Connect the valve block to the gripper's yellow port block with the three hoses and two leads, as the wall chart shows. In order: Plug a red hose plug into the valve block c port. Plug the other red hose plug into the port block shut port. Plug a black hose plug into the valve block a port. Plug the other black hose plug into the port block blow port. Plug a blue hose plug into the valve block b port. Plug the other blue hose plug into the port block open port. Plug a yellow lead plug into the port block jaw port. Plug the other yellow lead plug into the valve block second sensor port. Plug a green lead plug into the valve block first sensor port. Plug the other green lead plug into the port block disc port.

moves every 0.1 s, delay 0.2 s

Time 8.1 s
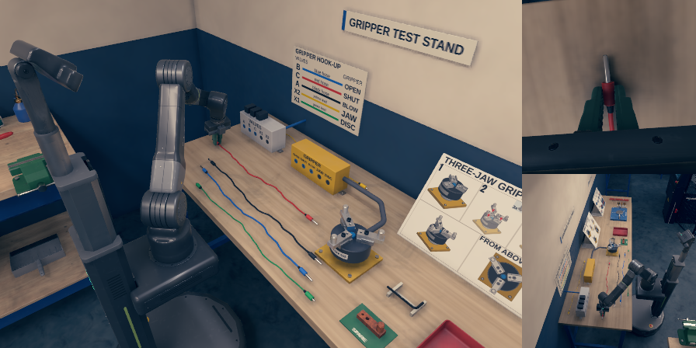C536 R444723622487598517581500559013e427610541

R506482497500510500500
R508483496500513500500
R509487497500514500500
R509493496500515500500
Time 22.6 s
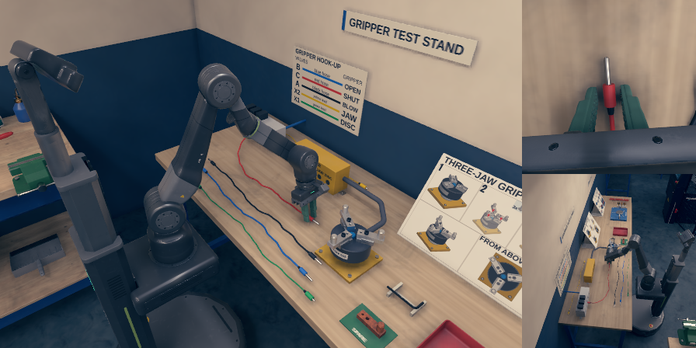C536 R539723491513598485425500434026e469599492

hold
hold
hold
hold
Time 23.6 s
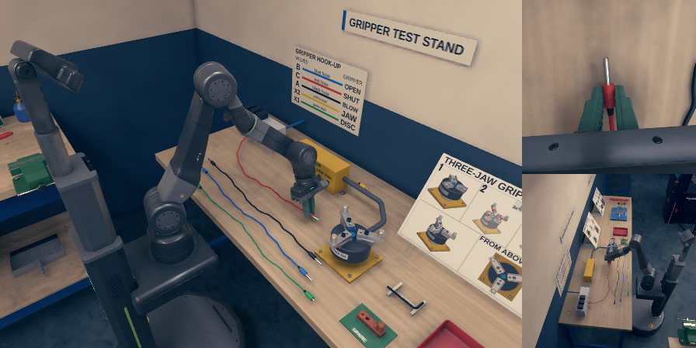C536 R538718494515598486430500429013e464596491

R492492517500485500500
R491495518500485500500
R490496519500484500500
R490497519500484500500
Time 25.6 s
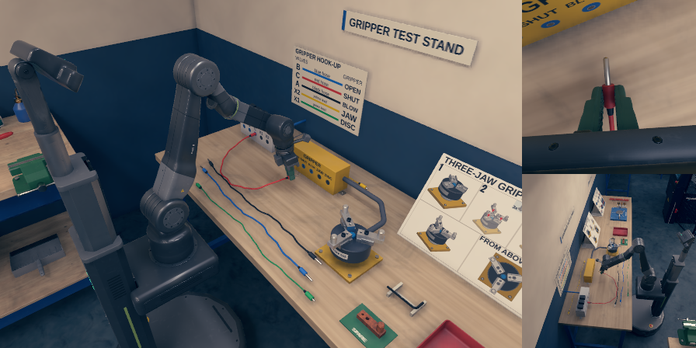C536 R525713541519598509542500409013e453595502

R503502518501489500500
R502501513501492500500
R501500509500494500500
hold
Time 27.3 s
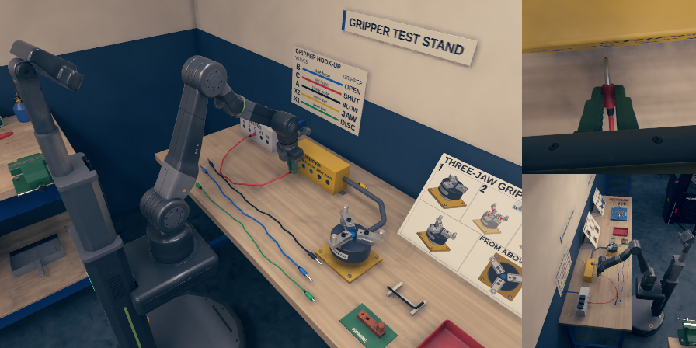C536 R529714551516598512560500420013e457598508

R506498503
R505498503
R505498503
R507499504
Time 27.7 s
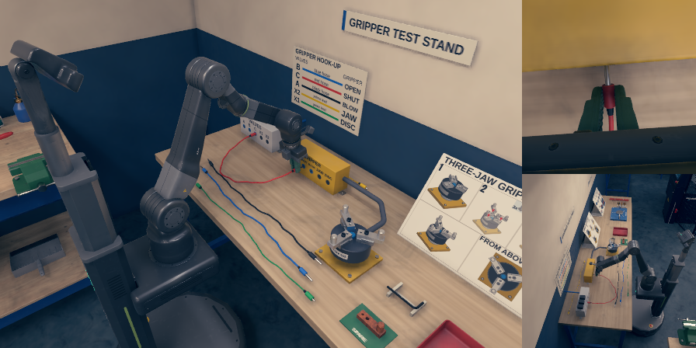C536 R531714553515598512560500420013e459599509

R507499504
R507499504
R508499504
R508499505
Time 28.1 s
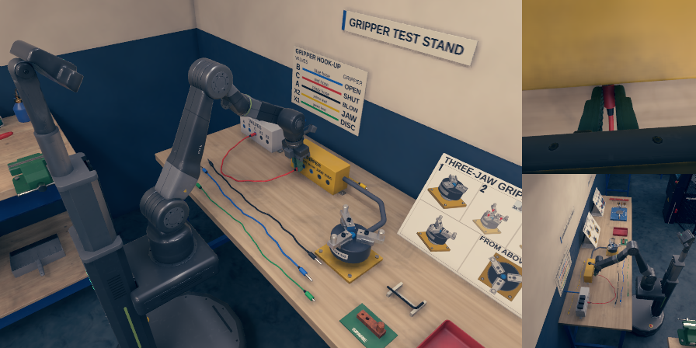C536 R534714555515598511560500420013e461601511

R510499506
R511499507501500498500
hold
hold
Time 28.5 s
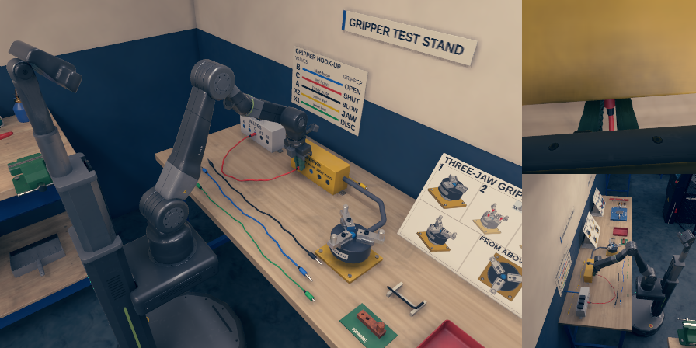C536 R536714556514598511560500420013e463602512

hold
R503499501
R502499500
R500499498
R499498497
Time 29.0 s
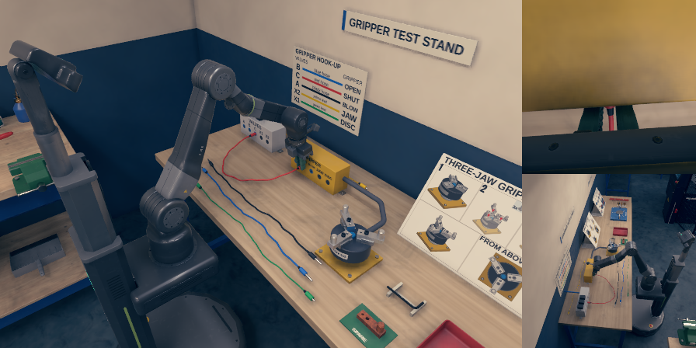C536 R536714557515598512560500420013e463602512

hold
R499498497
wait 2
R499498497500501500515
hold
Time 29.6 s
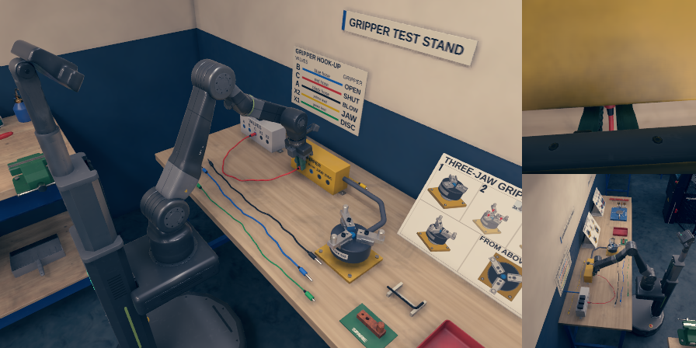C536 R536714557515598512560501420013e462602511

hold
hold
hold
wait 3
R499496499
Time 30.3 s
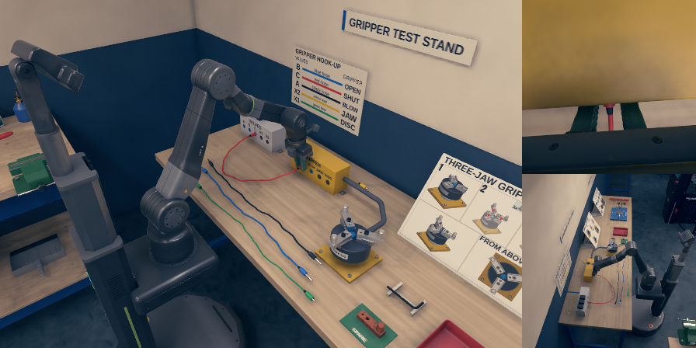C536 R536714556515598512560501420028e462602511

R496490498
R494485496
R494484495
R496488496
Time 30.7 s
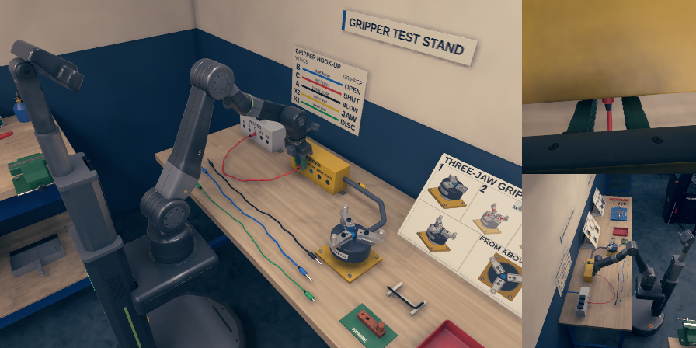C536 R535711555515598512560500420028e460600509

R497494498
hold
hold
hold
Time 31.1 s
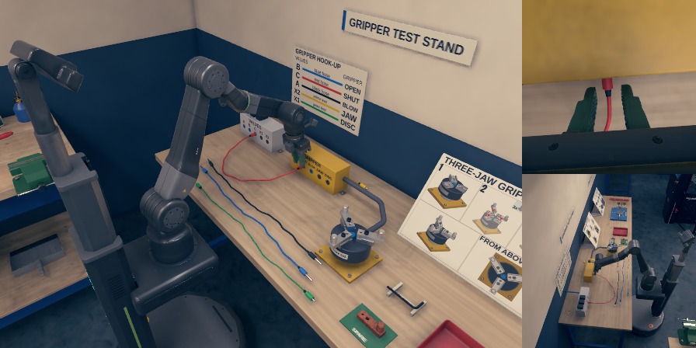C536 R534707554515598512560500420028e458598508

R490496500500497500505
R479492501500494500500
R467487502501491499500
R459485504501488499506
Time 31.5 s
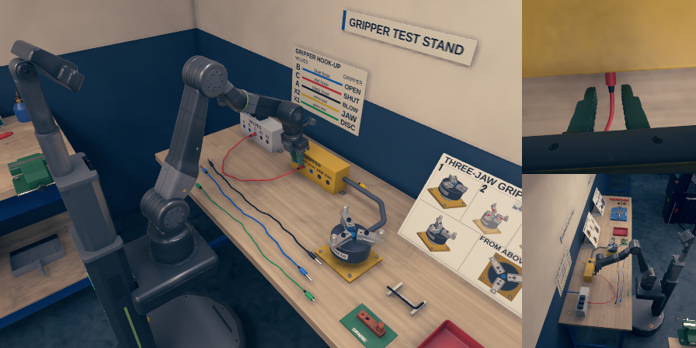C536 R529705555515598513563500423028e455597506

R453488505500486500500
R452492506500485500500
R454495507500485500500
R457496507500484500500
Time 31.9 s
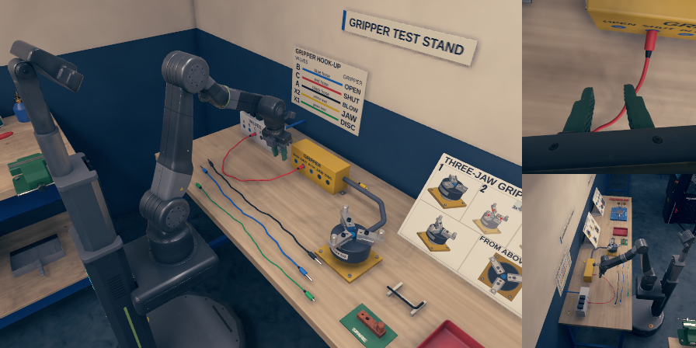C536 R510700557513598516578500437034e442591500

R461498508500484501500
R463500508500484501500
R465501508500484501500
R467502508500484501500
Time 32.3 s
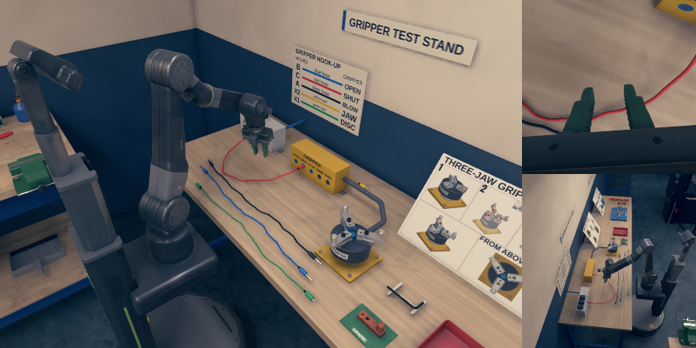C536 R492700561509598519591500458034e434588496

R470503508500484500500
R472503509500484500500
R471502510501484501500
R470502511501484501500
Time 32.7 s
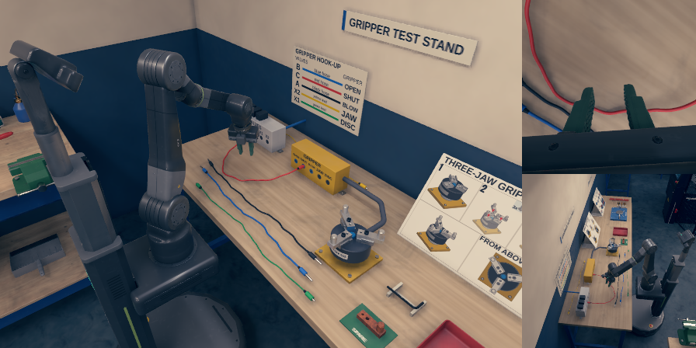C536 R478701565504598520598500482034e430588495

R470503511500484500500
R470504511500484500500
R468505510500484500500
R467505509500484501500
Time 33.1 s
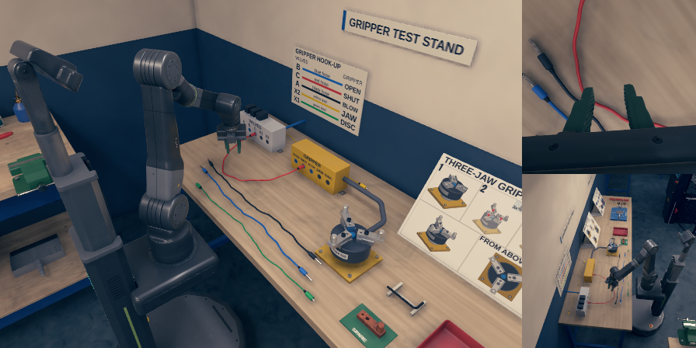C536 R465702570499598520600500507034e427588496

R467507510501484501500
R468510510501484500500
R471516509500486500500
R476520508500489501500
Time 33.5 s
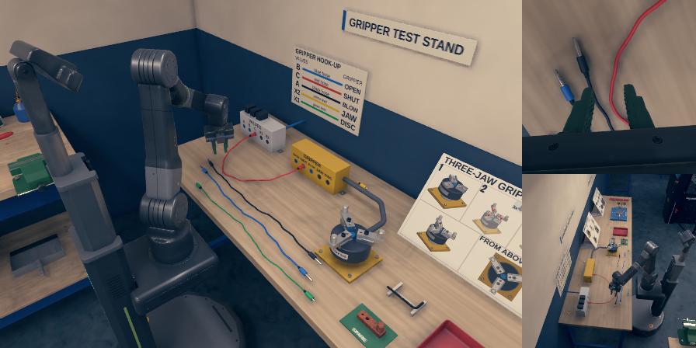C536 R450706575494598520595500531034e425588499

R483517505500492501500
R489511503500495500500
R495505501
hold
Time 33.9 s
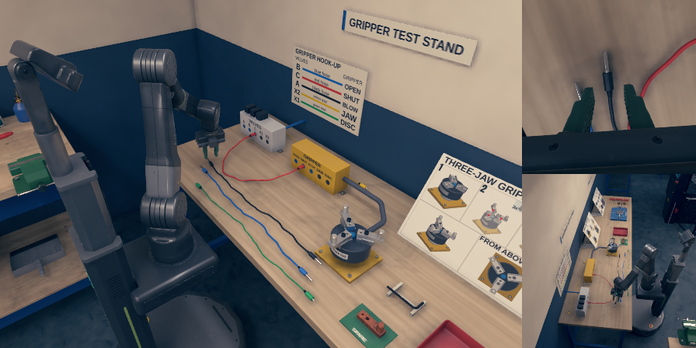C536 R442713577491598518590500544034e423590505

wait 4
R501500499
hold
hold
hold
R501503500500500500503
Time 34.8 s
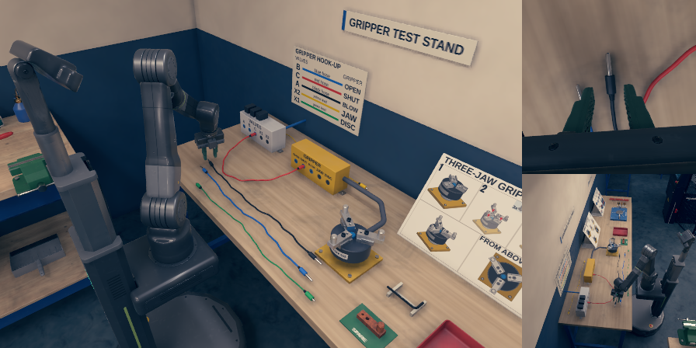C536 R442714578491598518590500544034e423590506

R501507500500499500496
R501512500
R500515500500500500493
R500514501
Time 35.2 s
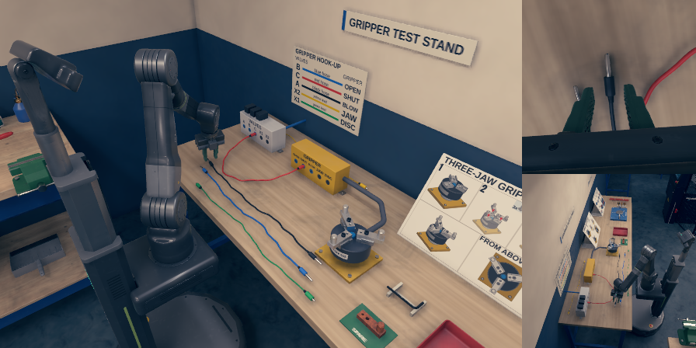C536 R442717578491598518590500544034e424591509

R500511501
R501508500501499500500
R501505499
R500502499
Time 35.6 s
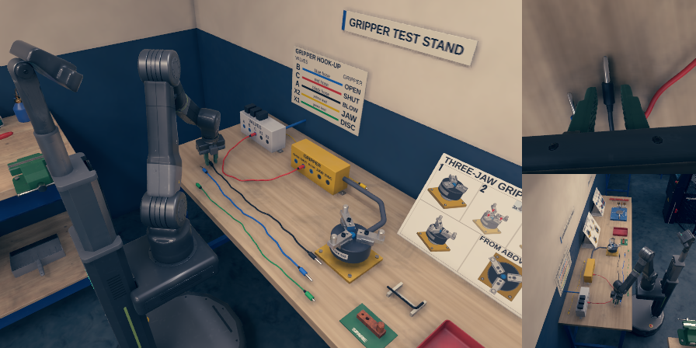C536 R442723579491598519589500545027e424593513

hold
R500500499
R500500499500500500473
hold
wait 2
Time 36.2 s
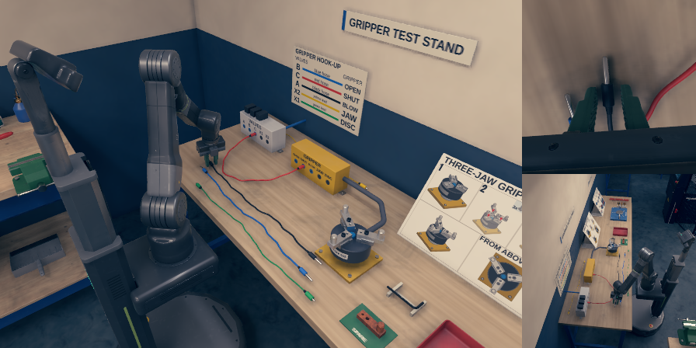C536 R442723579491598519589500545027e425593514

hold
hold
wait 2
R500492501500501500500
R500484504500503500500
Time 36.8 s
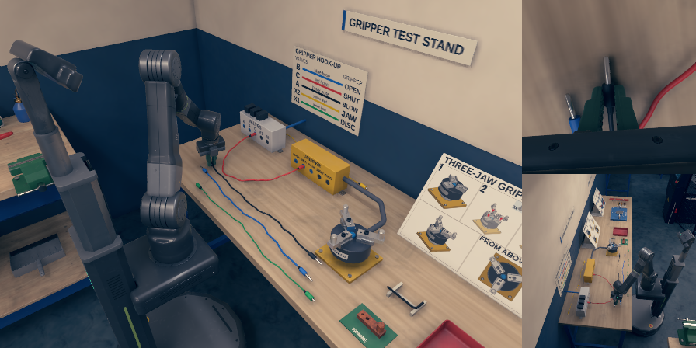C536 R442723579491598519589500545013e425593514

R500477509500506500500
R500474514500508500500
R499479521500511500500
R499485527500514500500
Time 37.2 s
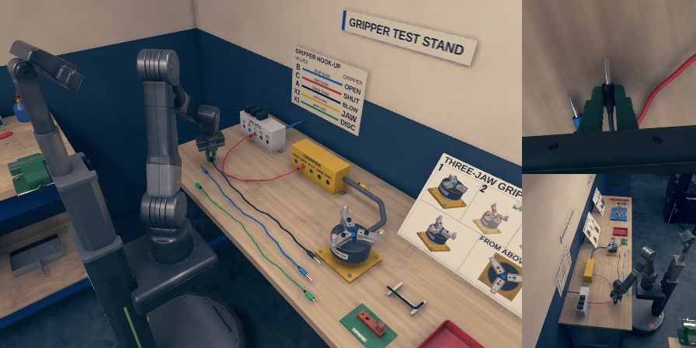C536 R442716582492598519592500539013e423592510

R500490529500516500500
R501493530500516500500
R502494530501515500500
R502495529501515500500
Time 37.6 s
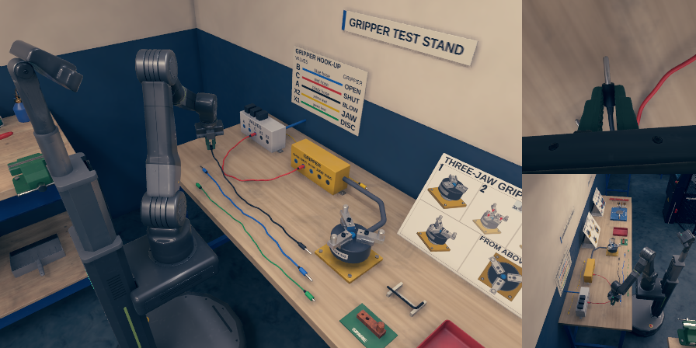C536 R442710594496598520598500518013e422594515

R503495528500515500500
R505495528500515500500
R506496526501515500500
R506496524501515500500
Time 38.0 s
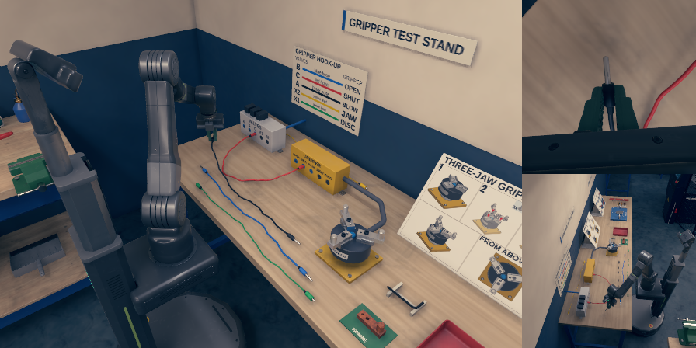C536 R443708608501598520600500494013e422598523

R508496520501515500500
R511498518500515500500
R512500515500515500500
R510502513501515500500
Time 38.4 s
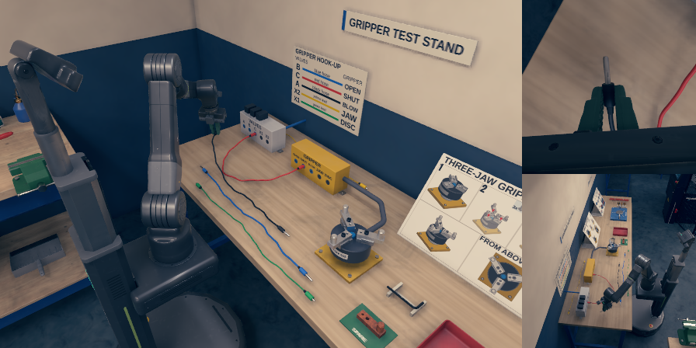C536 R447706619506598519595500468013e423602531

R510503512501515500500
R510505511500515500500
R510506511500515500500
R511506511500515500500
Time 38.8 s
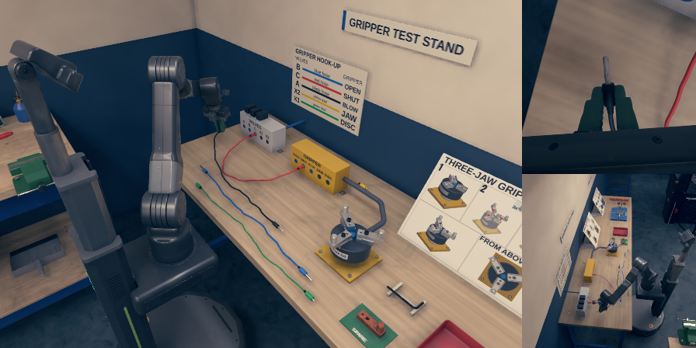C536 R451708625510598518586500449013e424606537

R513507510500515500500
R516507511501515500500
R517506511501513499500
R517505511500511499500
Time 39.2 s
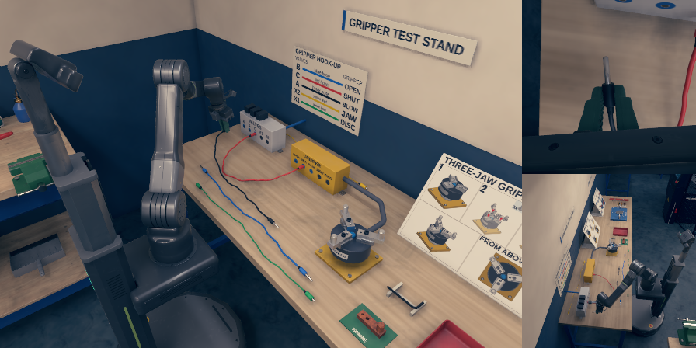C536 R456711630514598515572500431013e426612543

R513503509500508500500
R509502505500505500500
R504500502
R501499500
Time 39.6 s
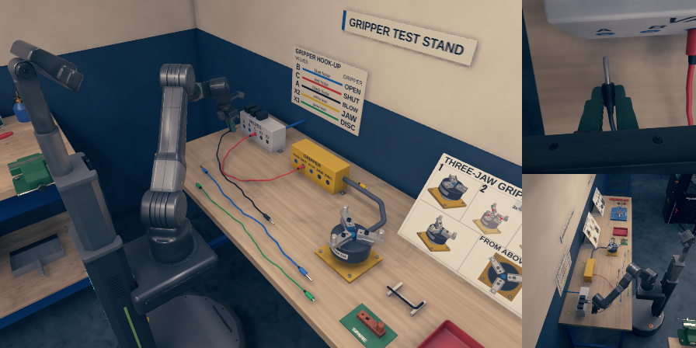C536 R463714635516598513561500421013e428617548

hold
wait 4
R499498498
hold
hold
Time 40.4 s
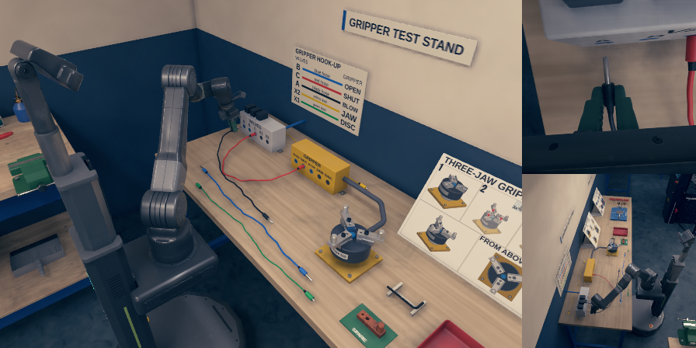C536 R464714635517598512560500420013e428617548

hold
R502499502500501501500
R505500504
R506500504
R506499504
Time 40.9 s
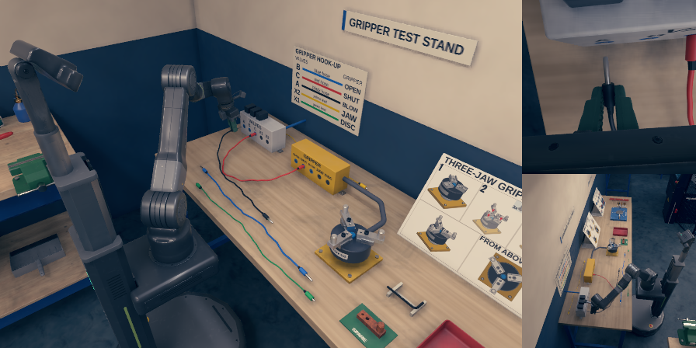C536 R464714636516598512560500420013e429618549

R506499504
R506500504
R506499504
R508500506
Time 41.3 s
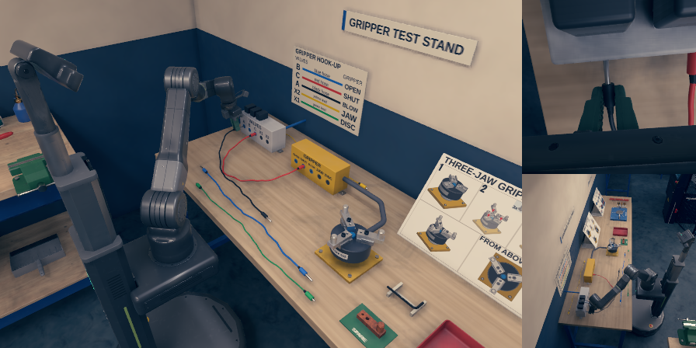C536 R467714638516598512559500420013e430620551

R506500505
R506500504
R506500504
R507499505
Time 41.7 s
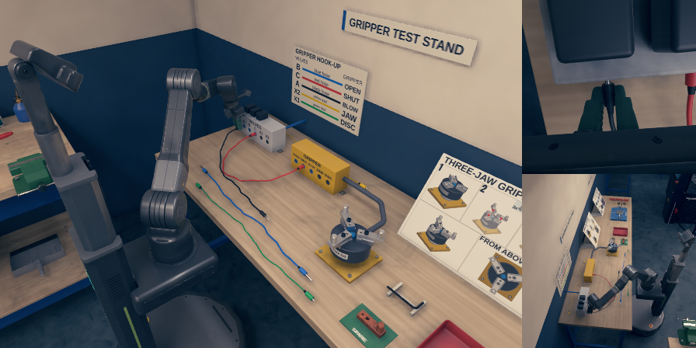C536 R470714640516598512559500419013e432622552

R508499506
R509499507
hold
hold
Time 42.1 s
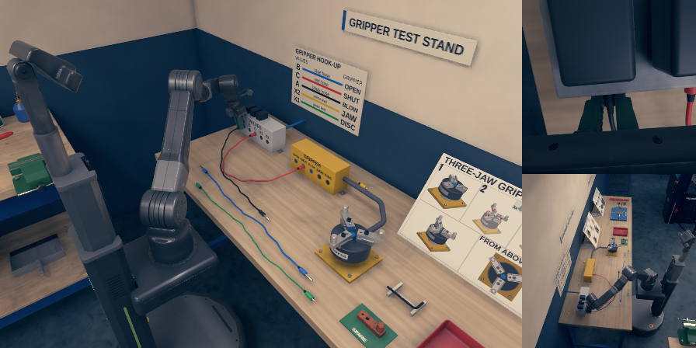C536 R472714641515598511559500419013e433624554

hold
R503499502
hold
R502499502
R500500501
R498500500
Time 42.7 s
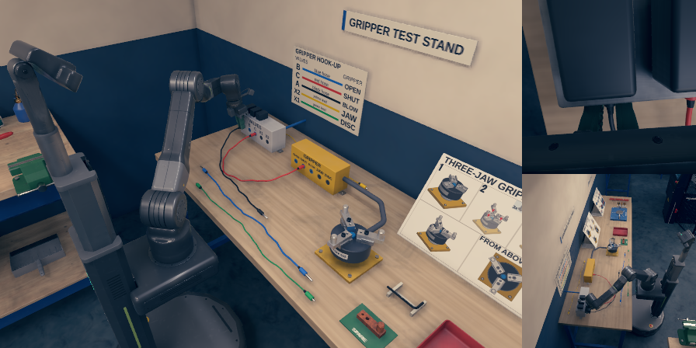C536 R472714642516598511559500419013e433624554

R497499499
hold
hold
R498499499500499500516
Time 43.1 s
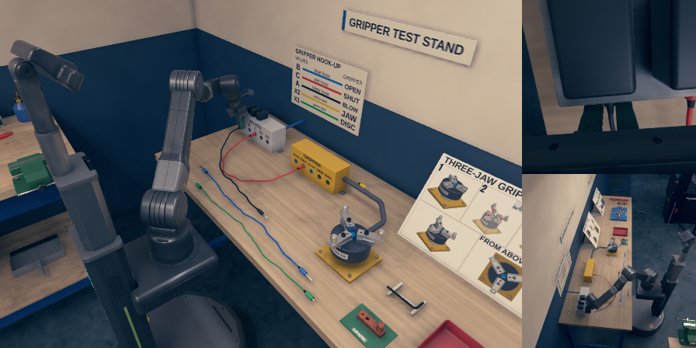C536 R472714642516598512559500419013e433623554

hold
hold
hold
R499496497
R497490496
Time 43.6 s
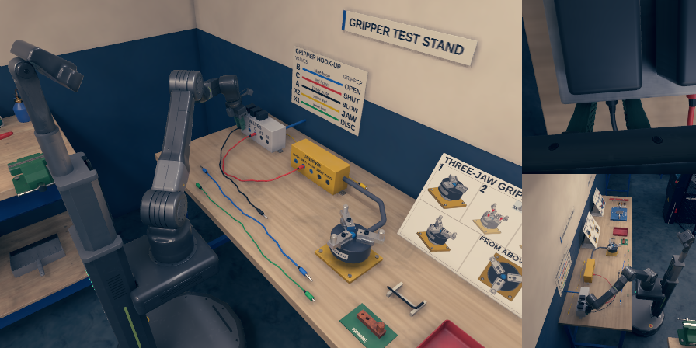C536 R471714642516598512560500420029e432623554

R496485496
R495483496
R496486496
hold
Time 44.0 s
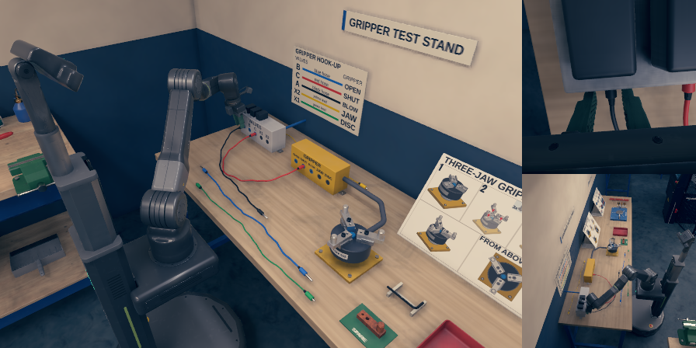C536 R470710641516598512560500420029e432621551

hold
hold
hold
R498494490500503500500
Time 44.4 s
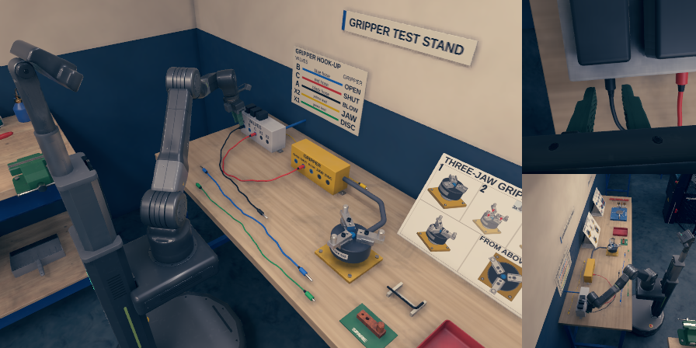C536 R470707641516598512560500420029e431620551

R495490480500505500503
R493485468501508500500
R492484459501510500505
R493484454500512500500
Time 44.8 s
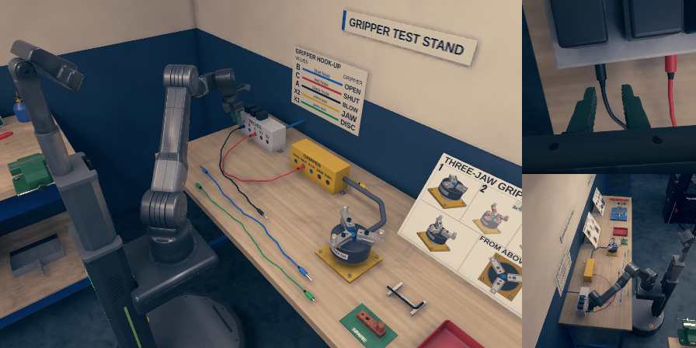C536 R468704633517598511554500416029e430613544

R496487453499513500500
R498493452500513500500
R500498452500514500500
R503499453499515500500
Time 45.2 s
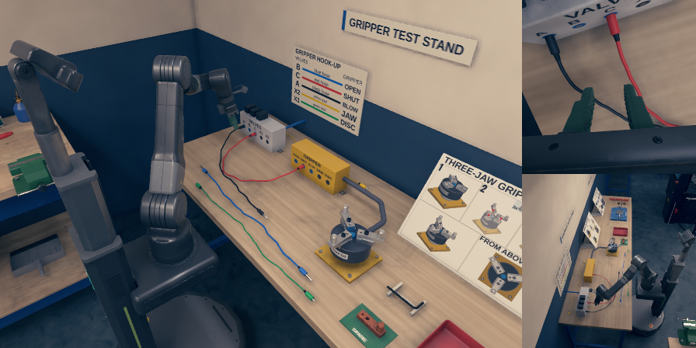C536 R466699612519598508537501407034e427601529

R506498454499515500500
R508498454500515500500
R511500453500515500500
R512502454499516500500
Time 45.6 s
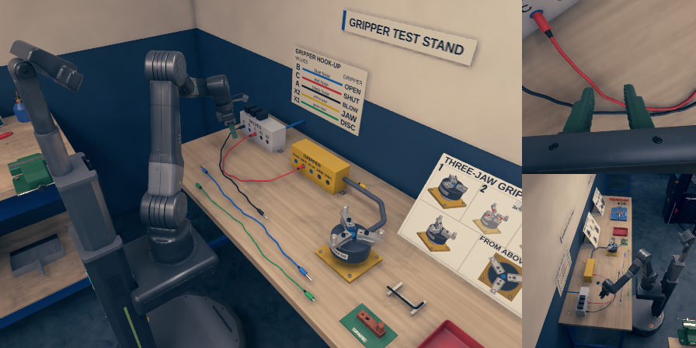C536 R468698592520598504514501401034e427594516

R512503455499516500500
R512503457500515500500
R511502458500515500500
R511501456499515500500
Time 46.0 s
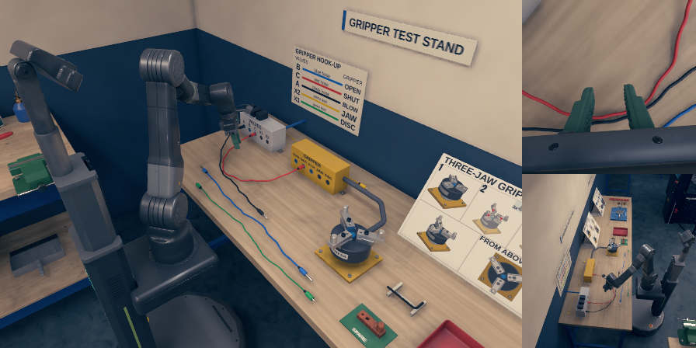C536 R474700572520598499490501400034e428590505

R512500455499515500500
R513500455500516500500
R513500456500516500500
R513502456499515500500
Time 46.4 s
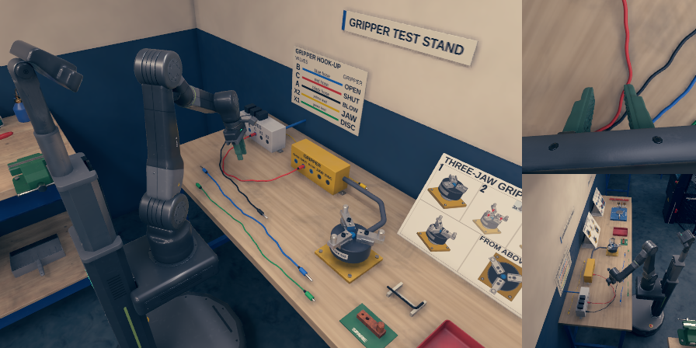C536 R479700553519598494467500406034e428587495

R514504456499515499500
R516505456500515499500
R515506455500515500500
R513505456499515500500
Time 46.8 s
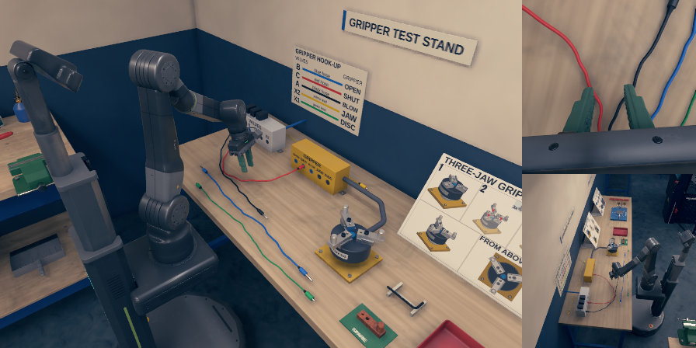C536 R485702533517598489445501416034e428586487

R512505456499515500500
R513509457500514500500
R514516459500513500500
R511521466499510499500
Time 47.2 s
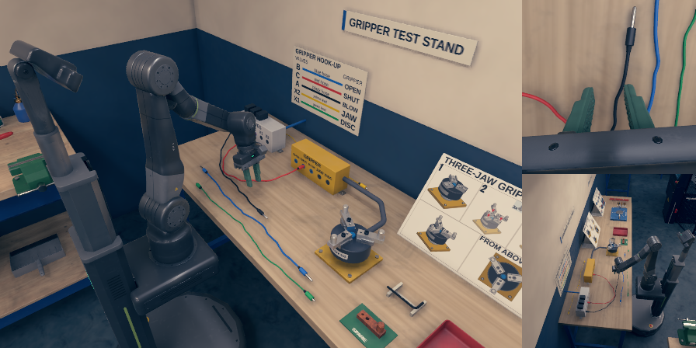C536 R492706511513598486426500433034e428586482

R507521474499508499500
R504515482499505500500
R503509488499503500500
R502505494500502499500
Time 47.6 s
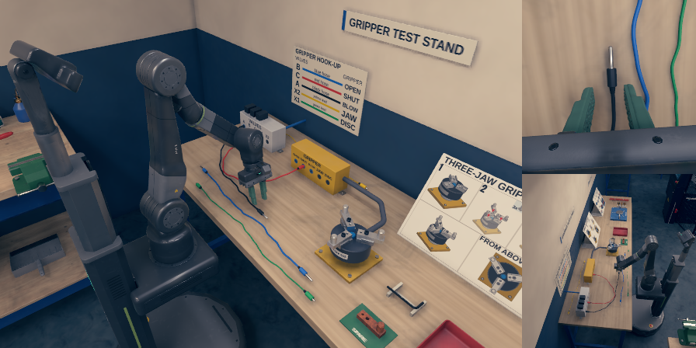C536 R495714501512598484420500441034e434586485

hold
R500499500500500500500
R499499500
R499500500500500500503
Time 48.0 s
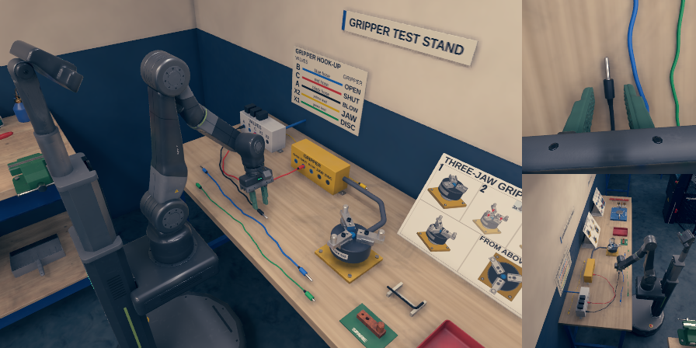C536 R496715500512598483418500442034e435587485

R500503500
R500507500500500500496
R499510501
R498512501500500500493
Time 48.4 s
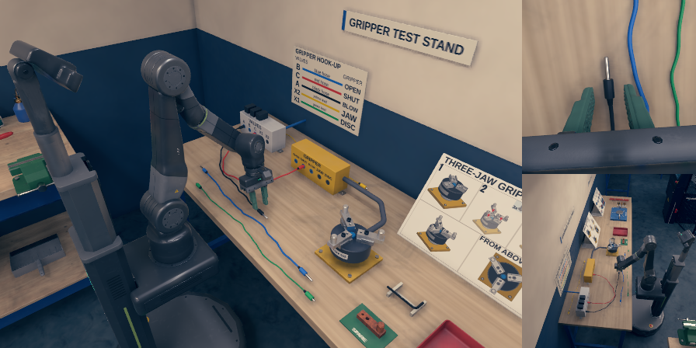C536 R495717500512598483418500442037e436587486

R499512501
R499510501
R499508501
R500505501
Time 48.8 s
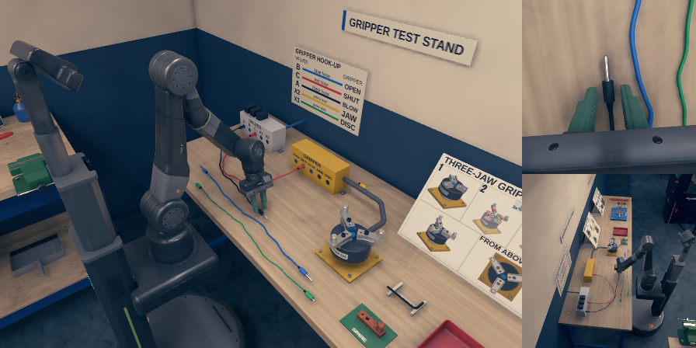C536 R495722500512598483418500442027e440588490

R500502500
hold
R499500500500499500473
hold
